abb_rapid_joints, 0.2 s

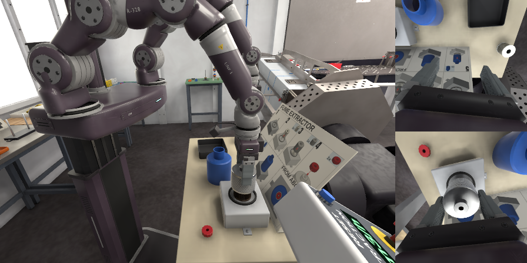R joints -17 49 24 77 0 31 0, 490 -54 998, 0 0 -100, -29 96 0, 72. L joints 7 31 23 93 0 34 0, 468 241 1088, -1 0 -100, -13 99 0, 91. Torso joints 896. Base. Camera 523 -534 1348, -31 86 -41, 95 32 -4
T_ROB_R: MoveAbsJ [-17.4,48.5,24.1,76.8,0.1,30.7,0.3], vmax, fine, tool0;
T_ROB_R: g_MoveTo 72.5;
T_ROB_L: MoveAbsJ [7.2,31.2,22.6,92.7,0.1,33.6,0.5], vmax, fine, tool0;
T_ROB_L: g_MoveTo 91.0;
Set_torso [895.6];
Set_base [0.0,0.0,0.0];

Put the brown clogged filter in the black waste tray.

T_ROB_R: MoveAbsJ [-17.4,42.5,22.8,79.8,0.1,35.4,0.3], vmax, fine, tool0;
T_ROB_R: g_MoveTo 62.4;
T_ROB_L: MoveAbsJ [0.7,32.5,23.1,92.0,0.1,32.7,1.4], vmax, fine, tool0;
Set_base [-0.1,0.1,0.0];
